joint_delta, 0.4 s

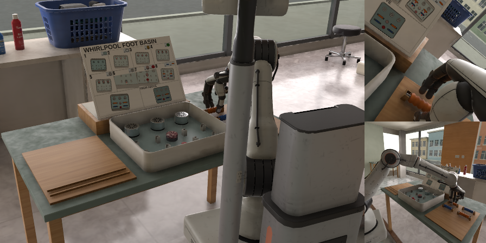R joints 23 30 83 23 45 -67, 753 -188 36, 3 1 -100, 98 19 3, 40, tips 21 36 177, 34 98 178, 9 97 178, -14 58 93, -30 56 84. Torso joints 347. Base. Camera -795 582 754, 84 -34 -42, -36 -93 2

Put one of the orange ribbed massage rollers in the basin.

R500504506510490494486t500509500i500491500m500491500r500500500l500500500
